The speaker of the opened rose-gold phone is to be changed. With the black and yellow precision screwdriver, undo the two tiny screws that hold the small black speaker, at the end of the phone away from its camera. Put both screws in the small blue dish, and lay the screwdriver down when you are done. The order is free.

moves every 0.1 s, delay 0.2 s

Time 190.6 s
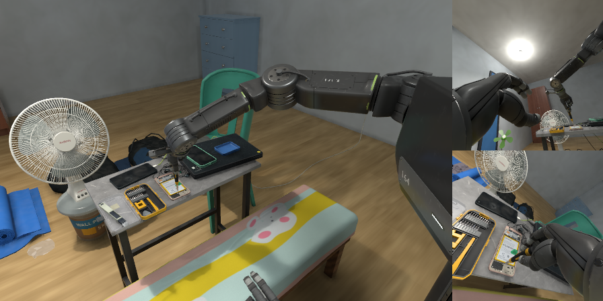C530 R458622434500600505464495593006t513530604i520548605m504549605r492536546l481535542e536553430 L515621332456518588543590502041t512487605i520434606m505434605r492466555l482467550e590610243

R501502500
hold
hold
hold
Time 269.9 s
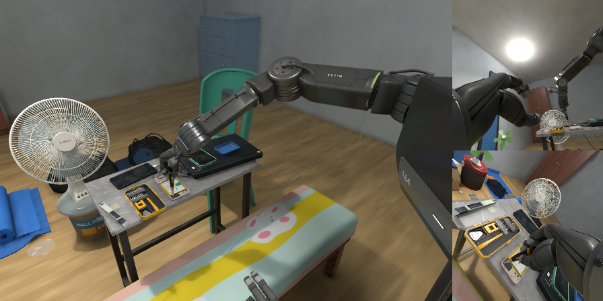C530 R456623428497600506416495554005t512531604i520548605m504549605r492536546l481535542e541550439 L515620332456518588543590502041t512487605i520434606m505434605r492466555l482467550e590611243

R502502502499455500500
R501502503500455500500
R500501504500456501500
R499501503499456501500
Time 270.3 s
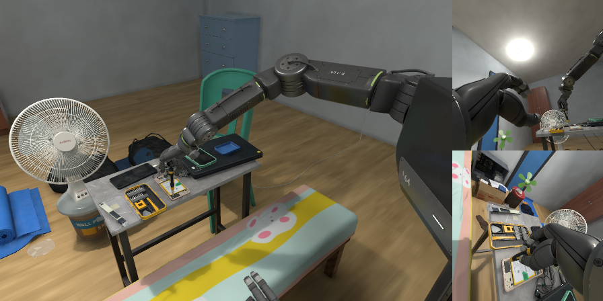C530 R456624428496600504401496512005t512531604i520548605m504549605r492536546l481535542e547549446 L515620332456518588543590502041t512487605i520434606m505434605r492466555l482467550e590611243

R499501503499455501500
R500501502499455501500
R500501501498457501500
R501498500498469501500
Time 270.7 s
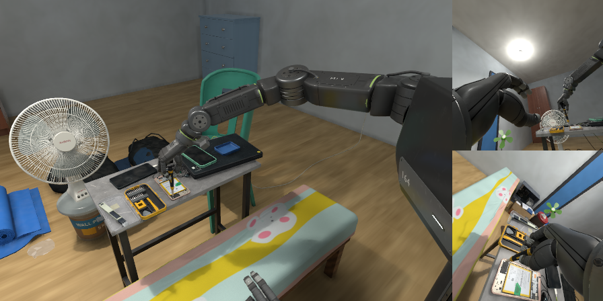C530 R456623429496600502408497462005t512531604i520548605m504549605r492536546l481535542e548559447 L515620332456518588543590502041t512487605i520434606m505434605r492466555l482467550e590611243

R502495499498486501500
R502494499500512500500
R502495499501535499500t501515494i498491496m501492496e521479530
R502497497500547500500t500513495i498492497m501493497e517468528
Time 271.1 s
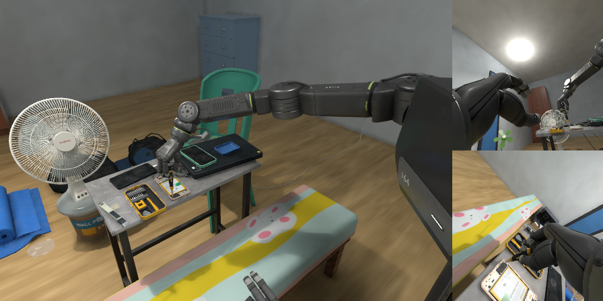C530 R455623429495600498433495426005t512531604i520548605m504549605r492536546l481535542e543565438 L515621332456518588543590502041t512487605i520434606m505434605r492466555l482467550e590611243

R503498496499549501500t501515494i498491497m500492496
R503499496499548501500t501517493e500462503
R503499497499547500500t502518492i498490496m500491495e495475496
R501499497499547500500t502518493m500490495
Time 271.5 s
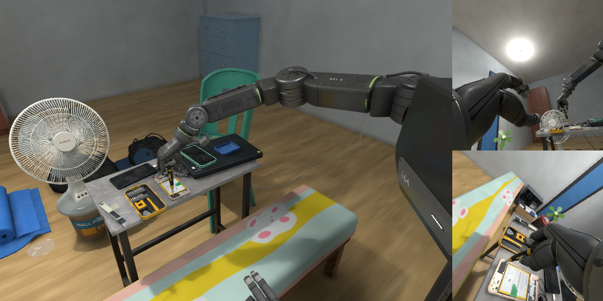C530 R455622429496600503407497462006t512530604i520548605m505549605r492536546l481535542e548556447 L515620332456518588543590502041t512487605i520434606m505434605r492466555l482467550e590611243

R499498498500551501500
R498497499501556501500
R498496499501559500500
R498497499501560500500
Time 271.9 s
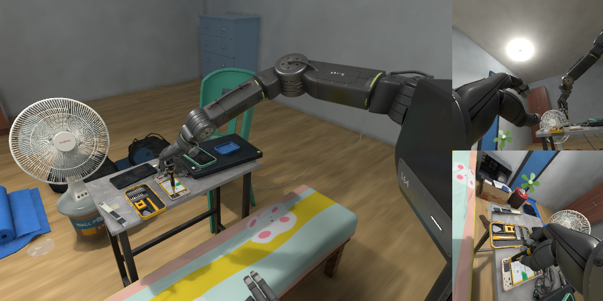C530 R456623428499600503401498516005t512530604i520547605m505549605r492536546l481535542e546549445 L515620332456518588543590502041t512487605i520434606m505434605r492466555l482467550e590611243

R499499499501560499500e469513450
R499500498501557499500
R501500497501542499500
R502501497
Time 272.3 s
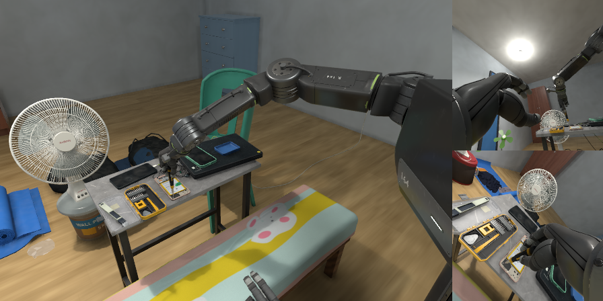C530 R455622428501600503433498574005t512530604i520547605m505549605r492536546l481535542e538551433 L515620332456518588543590502041t512487605i520434606m505434605r492466555l482467550e590611243

hold
Rt503515494i498492497m500492496
Rt503512496i498493498m500493497
hold
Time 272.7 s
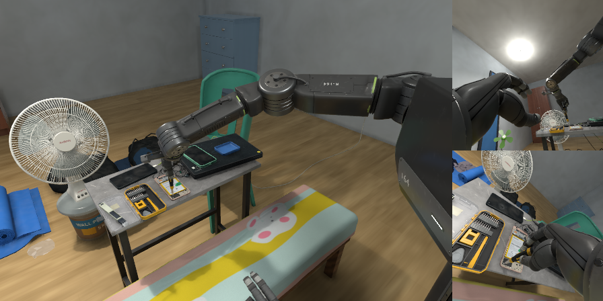C530 R455622428503600503462498593005t512530604i520547605m505549605r492536546l481535542e533555423 L515621332456518588543590502041t512487605i520434606m505434605r492466555l482467550e590611243

Ri498493497
hold
hold
hold
